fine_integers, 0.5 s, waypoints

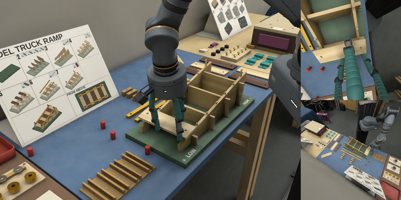R 417 -32 66, -13 -15 -98, -98 18 11, 75. Base. Camera 487 691 572, -1 -87 -50, -100 1 0
41686,-3240,6556,18930,-22543,383,7496,0,0,0

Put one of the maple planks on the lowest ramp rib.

41485,-3439,4756,19062,-22515,508,6651,-7,-1,9
